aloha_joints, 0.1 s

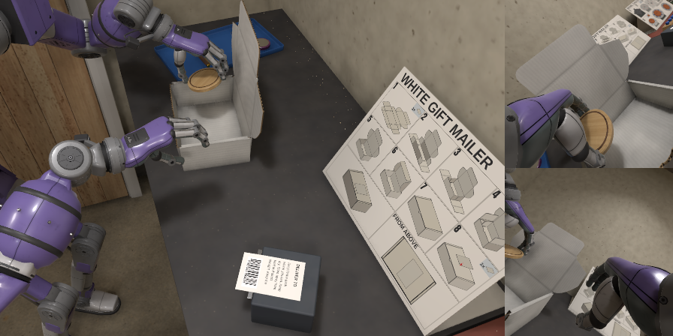R joints 71 41 -64 133 -5 -51 60, 490 29 991, 57 41 -71, 58 41 70, 52, tips 15 13 124, 21 81 125, 4 80 126, -13 81 121. L joints 28 47 12 139 34 -89 29, 446 313 952, 19 6 -98, -98 -8 -20, 81, tips 15 -2 125, 21 -98 125, 4 -98 126, -13 -92 122. Torso joints 404. Base. Camera 718 -569 1615, -11 67 -74, 99 16 0
[0.492, 0.815, 0.202, 2.430, 0.594, -1.548, 0.514, 0.85, 0.015, -0.002, 0.125, 0.021, -0.098, 0.125, 0.004, -0.098, 0.126, -0.013, -0.092, 0.122, 1.236, 0.710, -1.113, 2.328, -0.088, -0.881, 1.049, 0.55, 0.015, 0.013, 0.124, 0.021, 0.081, 0.125, 0.004, 0.080, 0.126, -0.013, 0.081, 0.121, 0.404, 0.000, 0.000, 0.000]

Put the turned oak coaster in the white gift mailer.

[0.649, 0.796, -0.009, 2.396, 0.594, -1.515, 0.470, 0.69, 0.016, -0.021, 0.124, 0.019, -0.085, 0.127, 0.005, -0.092, 0.126, -0.013, -0.092, 0.122, 1.236, 0.711, -1.113, 2.328, -0.087, -0.879, 1.050, 0.55, 0.015, 0.013, 0.124, 0.021, 0.081, 0.125, 0.004, 0.080, 0.126, -0.013, 0.081, 0.121, 0.404, 0.000, 0.000, 0.000]
